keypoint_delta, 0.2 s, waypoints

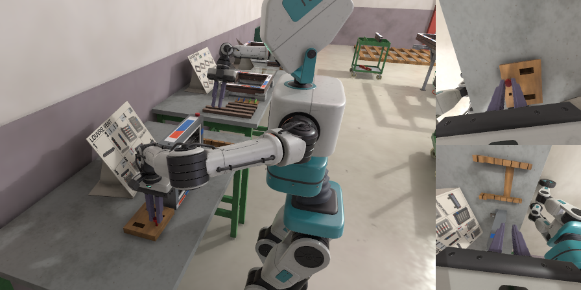R 5 491 1320, -15 88 -45, 95 0 -31, 20. L -200 714 787, 0 100 0, -95 0 31, 18. Base. Camera 772, 1 47 88, 100 -2 0

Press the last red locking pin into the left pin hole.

R500500500 L501486500518500494484500506 B500500500
